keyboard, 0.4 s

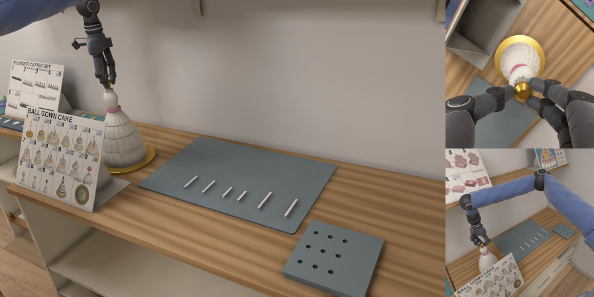R -465 455 1388, 0 100 1, -3 -1 100, 17, tips 0 -19 174, 15 22 177, -15 19 177. Base. Camera 788, -5 49 87, 100 10 0

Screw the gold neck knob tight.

> a2 r1 e19 x15
